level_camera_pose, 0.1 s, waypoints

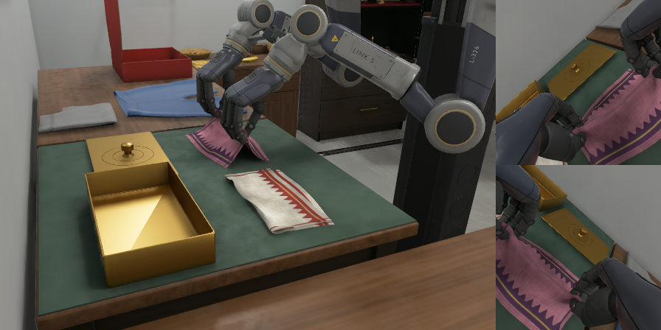R -63 304 978, 2 100 -5, -84 -1 -54, 0, tips 16 42 123, 22 54 125, 5 53 124, -12 50 122, -28 52 109. L -4 303 828, -1 100 5, 98 0 22, 0, tips 15 -44 121, 20 -57 124, 4 -56 123, -13 -54 122, -28 -56 109. Base. Camera 359, 1 41 91, 100 -1 0
R484576495502600495416499446000t500500500i500500500m500500500r500500500l500500500 L499576457499600505598500522000t500500500i500500500m500500500r500500500l500500500 B500500500

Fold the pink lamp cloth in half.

R488570496499600493416495446000t501515494i499489496m500497499 L502569458495600504597504522000t501490496i500508497m500501500l500499500 B500501500
